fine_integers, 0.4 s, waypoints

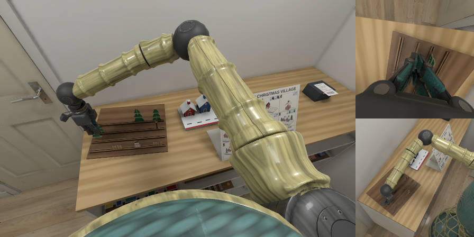R 725 148 106, 0 0 -100, 95 -30 0, 2. Base. Head -24 49. Camera 122 -32 741, 61 -26 -75, -40 -92 0
72451,14773,10642,-25341,-18565,-82,227,0,0,0,-4107,8472

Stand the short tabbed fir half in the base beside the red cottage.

72471,14760,11752,-25336,-18572,-68,0,-5,1,-1,-4098,8471
